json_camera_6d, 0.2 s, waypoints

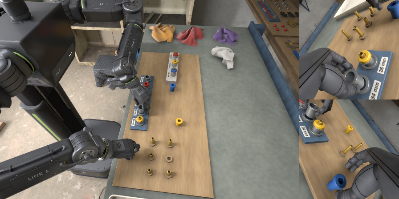R -85 195 621, 7 60 80, 93 -33 17, 47, tips 13 10 104, 20 69 105, 6 69 105, -8 34 56, -18 33 50. L -37 38 757, 4 64 77, -75 -49 45, 18, tips 12 -22 105, 20 -53 106, 5 -52 105, -8 -34 48, -18 -34 44. Base. Camera 1539, -2 -62 -79
{"right": {"position": [-0.085, 0.195, 0.621], "rotation": [-0.362, -0.729, 0.581, 0.929, -0.330, 0.167], "gripper": 0.047, "thumb": [0.013, 0.010, 0.104], "index": [0.020, 0.069, 0.105], "middle": [0.006, 0.069, 0.105], "ring": [-0.008, 0.034, 0.056], "little": [-0.018, 0.033, 0.050]}, "left": {"position": [-0.037, 0.038, 0.757], "rotation": [-0.665, 0.593, -0.454, -0.745, -0.494, 0.447], "gripper": 0.018, "thumb": [0.012, -0.022, 0.105], "index": [0.020, -0.053, 0.106], "middle": [0.005, -0.052, 0.105], "ring": [-0.008, -0.034, 0.048], "little": [-0.018, -0.034, 0.044]}, "base": [0.000, 0.000, 0.000]}

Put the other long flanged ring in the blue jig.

{"right": {"position": [-0.084, 0.197, 0.623], "rotation": [-0.362, -0.729, 0.581, 0.929, -0.330, 0.166], "gripper": 0.037, "thumb": [0.013, 0.015, 0.104], "index": [0.020, 0.064, 0.105], "middle": [0.005, 0.064, 0.105], "ring": [-0.008, 0.033, 0.056], "little": [-0.018, 0.033, 0.050]}, "left": {"position": [-0.034, 0.038, 0.759], "rotation": [-0.666, 0.578, -0.472, -0.745, -0.481, 0.462], "gripper": 0.003, "thumb": [0.014, -0.037, 0.101], "index": [0.018, -0.043, 0.103], "middle": [0.005, -0.048, 0.103], "ring": [-0.008, -0.035, 0.048], "little": [-0.018, -0.034, 0.044]}, "base": [0.000, 0.000, 0.000]}
